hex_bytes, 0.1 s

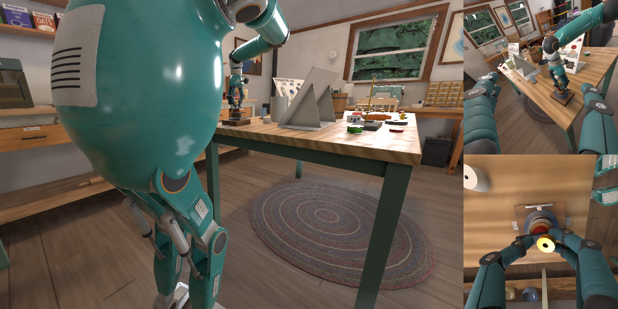R 25 47 1078, 0 100 0, -69 1 -72, 23, tips 0 -19 143, 12 20 145, -12 21 145. L -226 -206 1087, 95 25 19, 9 35 -93, 126, tips 0 75 145, 12 -74 147, -12 -74 147. Base. Camera 936, 0 29 96, 100 2 0

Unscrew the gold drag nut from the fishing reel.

7FC7FC801801805A94EF58008108048007ED8028007ED802800800800800800800000800800800800800800800800800800800800
